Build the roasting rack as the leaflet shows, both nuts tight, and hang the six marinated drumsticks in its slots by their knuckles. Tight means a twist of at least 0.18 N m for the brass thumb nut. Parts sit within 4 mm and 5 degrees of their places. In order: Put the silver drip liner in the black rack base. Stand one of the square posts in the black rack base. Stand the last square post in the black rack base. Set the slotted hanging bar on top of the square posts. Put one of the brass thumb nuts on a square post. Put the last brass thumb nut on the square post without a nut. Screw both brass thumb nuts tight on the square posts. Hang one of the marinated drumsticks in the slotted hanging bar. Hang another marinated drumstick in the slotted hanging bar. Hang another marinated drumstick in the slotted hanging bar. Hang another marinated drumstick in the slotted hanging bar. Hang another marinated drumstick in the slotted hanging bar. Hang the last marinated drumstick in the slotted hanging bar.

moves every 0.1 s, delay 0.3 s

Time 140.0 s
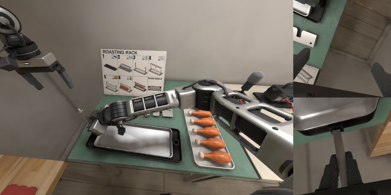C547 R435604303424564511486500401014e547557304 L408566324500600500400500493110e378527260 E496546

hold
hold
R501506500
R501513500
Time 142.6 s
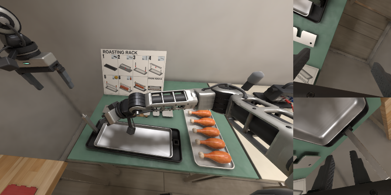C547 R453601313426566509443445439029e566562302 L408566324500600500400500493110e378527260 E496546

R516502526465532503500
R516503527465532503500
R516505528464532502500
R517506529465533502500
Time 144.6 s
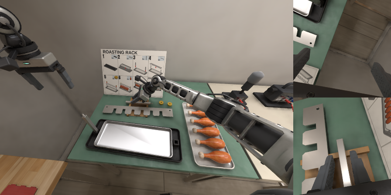C547 R477619352430572505507500600029e564571297 L408566324500600500400500493110e378527260 E496546

R500500500
R500500500500499499472
R500500500
R500499500500500500500
hold
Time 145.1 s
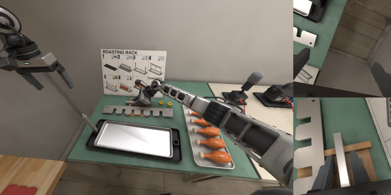C547 R477622352431572505507500600029e562572297 L408566324500600500400500493110e378527261 E496546

hold
hold
R499484498
R499468496
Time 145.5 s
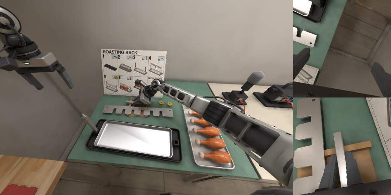C547 R477622352431572504506500600014e562572297 L408566324500600500400500493110e378527260 E496546

R500462496
R500466496
R500479497
hold
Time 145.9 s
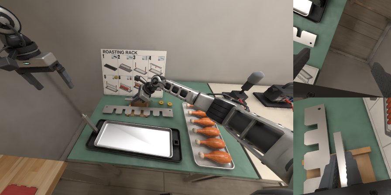C547 R476611351431572505506500600014e566568299 L408566324500600500400500493110e378527261 E496546

hold
hold
R509495490489513501500
R518490479477526502500
R524488474471531503500
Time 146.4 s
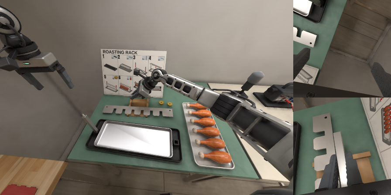C547 R476606350431572504506500600014e568566299 L408566324500600500400500493110e378527260 E496546

R524488473468532504500
R524488472467533504500e532503483
R525488472468533503500e531502482
R526489472468533503500
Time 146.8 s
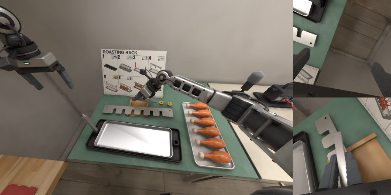C547 R484602342430572506542533585014e582567294 L408566324500600500400500493110e378527261 E496546

R526491471468533504500
R526492470467533504500
R527494470467534504500
R528496469467534504500
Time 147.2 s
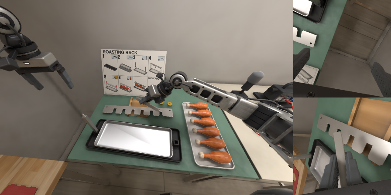C547 R497597328430571507570567522014e597567285 L408566324500600500400500493110e378527260 E496546

R528498468467533504500
R528500468467532505500
R529502467468533505500
R530503466468533505500
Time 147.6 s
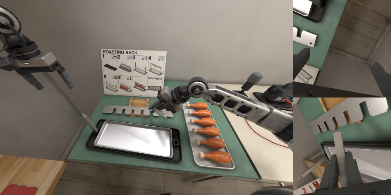C547 R510595314430571508559565452014e610564273 L408566324500600500400500493110e378527260 E496546

R530504466467532505500
R529506468468531505500
R527509471471529504500
R519516479480520503500
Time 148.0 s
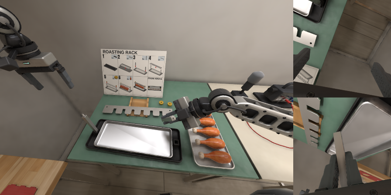C547 R521596301429570510525538411014e623553256 L408566324500600500400500493110e378527261 E496546

R509522489489510501500
R503516496495504500500
R501505499
hold
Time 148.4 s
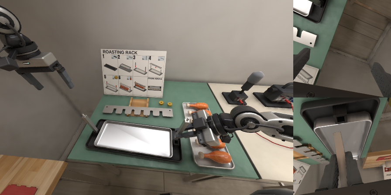C547 R531601290429569510488502401014e628542247 L408566324500600500400500493110e378527261 E496546

hold
R500503501
R499505501
R499505500
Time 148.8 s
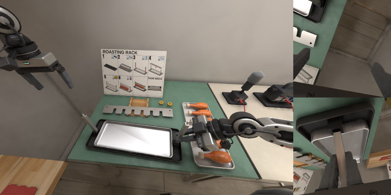C547 R531604289429570510486500401014e628542247 L408566324500600500400500493110e378527261 E496546

R500505500
R500503500
hold
hold
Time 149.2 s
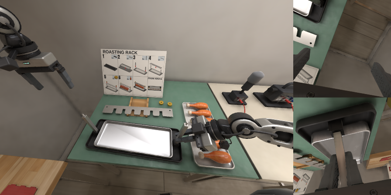C547 R531606290429570510486500401014e627544247 L408566324500600500400500493110e378527261 E496546

R500506500
R500513500
R500516500
R500515500
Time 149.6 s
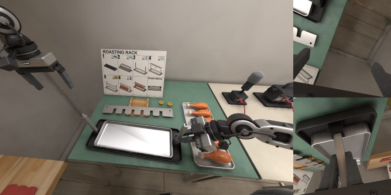C547 R531608290429570510486500401014e627545247 L408566324500600500400500493110e378527261 E496546

R500509500
hold
hold
R500501500500500500527
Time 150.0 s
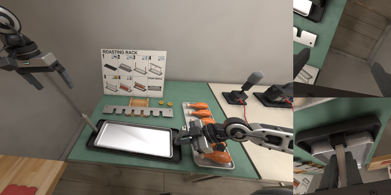C547 R531613290429570510486500401014e626548248 L408566324500600500400500493110e378527261 E496546

hold
hold
hold
hold
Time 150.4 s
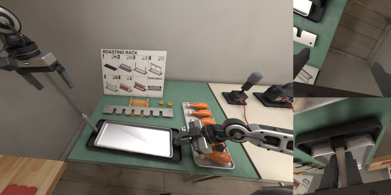C547 R531614290429570510486500401041e627548248 L408566324500600500400500493110e378527261 E496546

hold
R507493499
R519482497
R524475505502498497505
R520475519504495492500
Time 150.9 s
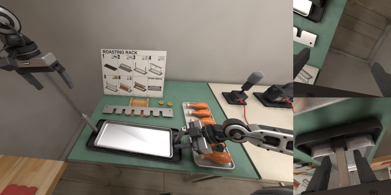C547 R532612289429570510486500401041e627546247 L408566324500600500400500493110e378527260 E496546

R511481535506490487500
R502489551508486481500e486544536
R497492560508484478500e472553557
R495492563508482477500e461542567
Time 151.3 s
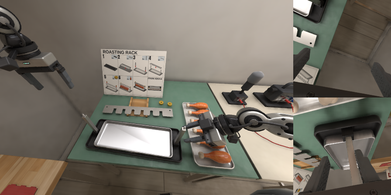C547 R541602297437577509495507400046e628540247 L408566324500600500400500493110e378527261 E496546

R494492563506481477500
R494492562505481477500
R494497561503480477500
R495507559502479477500
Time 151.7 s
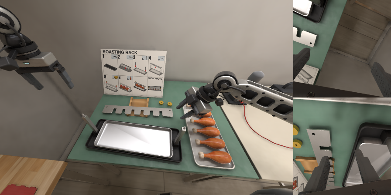C547 R539599324463593504525515404046e612558274 L408566324500600500400500493110e378527261 E496546

R497520547501482480500
R499533526500488487500
R500532510500493493500
R501518503
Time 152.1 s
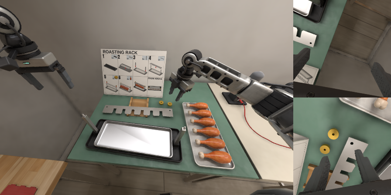C547 R537603349496600500557502418046e590556296 L408566324500600500400500493110e378527260 E496546

hold
R500501500
hold
R500510500
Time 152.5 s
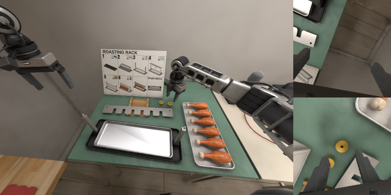C547 R537609351500600500561500420046e585558298 L408566324500600500400500493110e378527261 E496546

R500526500
R499534500
R499532501501501500500
R500523500
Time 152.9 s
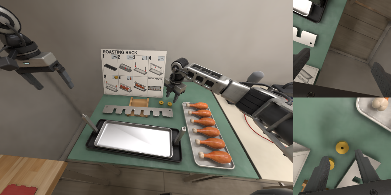C547 R537615351500600500560500420046e585560297 L408566324500600500400500493110e378527261 E496546

R500510499500500500500
hold
R500500501
R500500501500500500460
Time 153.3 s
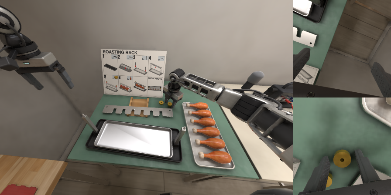C547 R537625351500600500560500420046e583563296 L408566324500600500400500493110e378527261 E496546

R500500500500500500460
R500499500500500500460
R500500500500500500490
R500500500500500500490
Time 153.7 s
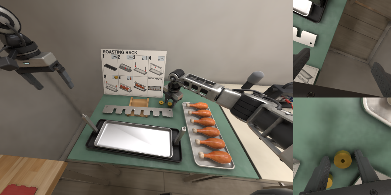C547 R537625351500600500560500420028e583563296 L408566324500600500400500493110e378527261 E496546

R500500500500500500490
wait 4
R500480500
R500460500
R500453500
R500458499500500500500
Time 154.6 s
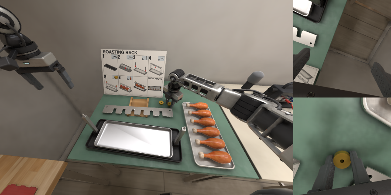C547 R537621351500600500560500420028e584562296 L408566324500600500400500493110e378527260 E496546

R500475500
R501492500
hold
hold
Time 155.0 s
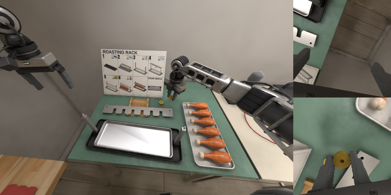C547 R537605351500600501560501420028e586556298 L408566324500600500400500493110e378527261 E496546

R502483487500510500500
R505465472500520500500
R507454464500525500500e525481492
R507451461499528500500e527466493
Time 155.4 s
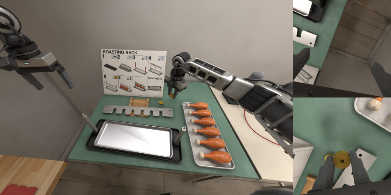C547 R537602349500600500555500416028e588555297 L408566324500600500400500493110e378527260 E496546

R507449459499529500500e527456492
R507450459499529500500e524452490
R507455463499526500500e521455488
R506463470499522501500e515461487
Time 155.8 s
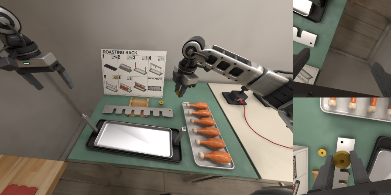C547 R540581332500600501518501402028e599542294 L408566324500600500400500493110e378527260 E496546

R503479483499513501500e508478492
R501493494e501493498
Re501498499
hold
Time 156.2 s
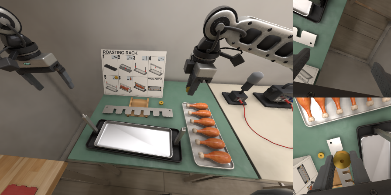C547 R542566320500600501487501401028e606527289 L408566324500600500400500493110e378527261 E496546

hold
L515514509500489500475
L530530517500477500500
L539539522500471500500
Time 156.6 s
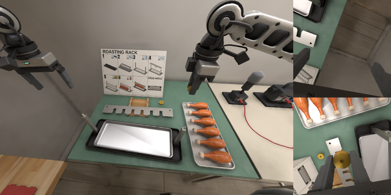C547 R543565319500600501486501401028e606526289 L408566324500600500400500493110e378527261 E496546

L541541523500469500500
L544540520500469500500
L548538518501469500500e528512531
L552535514501470500500
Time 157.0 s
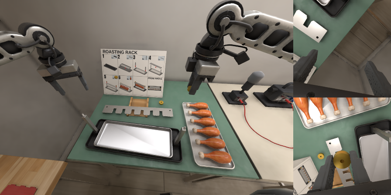C547 R543565320500600501486501401028e606526289 L424581333500600499411500454085e385532272 E496546

L555531509501471500500
L557526504501472500500
L559523500501474500500
L560520496500475500500
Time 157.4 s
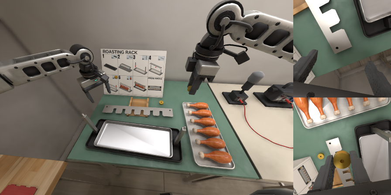C547 R543565319500600501486501401028e606526289 L446597339500600500441499419085e399537285 E496546

L560518495500476499500
L555516495501478499500
L547514496501482500500
L527508497500490500500
